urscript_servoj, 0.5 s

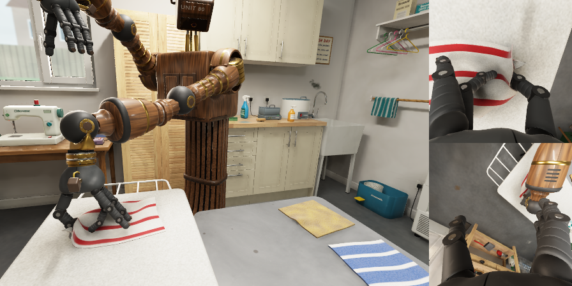R joints 110 -21 4 8 -113 -67, 675 15 1310, 0 0 -100, 0 100 0, 126, tips 0 -75 145, 23 74 147, 0 74 147, -23 74 147. L joints 65 -6 21 -13 -79 142, 781 199 896, 16 16 -97, 71 -71 0, 15, tips 0 19 143, 23 -91 139, 0 -14 144, -23 -91 138. Torso joints 781. Camera 1037 668 1220, -86 -45 -24, -47 88 3
servoj([1.9241, -0.3678, 0.0718, 0.1353, -1.9705, -1.1723]) # right
rq_move(0) # right
set_thumb([0.000, -0.075, 0.145]) # right
set_index([0.023, 0.074, 0.147]) # right
set_middle([0.000, 0.074, 0.147]) # right
set_ring([-0.023, 0.074, 0.147]) # right
servoj([1.1425, -0.1080, 0.3693, -0.2228, -1.3724, 2.4815]) # left
rq_move(225) # left
set_thumb([0.000, 0.019, 0.143]) # left
set_index([0.023, -0.091, 0.139]) # left
set_middle([0.000, -0.014, 0.144]) # left
set_ring([-0.023, -0.091, 0.138]) # left
set_torso([0.781])

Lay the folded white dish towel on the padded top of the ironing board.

servoj([1.9389, -0.3661, 0.0426, 0.1396, -1.9562, -1.1742]) # right
servoj([1.1504, -0.1181, 0.3562, -0.2465, -1.3630, 2.4942]) # left
rq_move(129) # left
set_thumb([0.000, 0.045, 0.146]) # left
set_index([0.023, -0.101, 0.131]) # left
set_middle([0.000, -0.043, 0.147]) # left
set_ring([-0.023, -0.101, 0.130]) # left
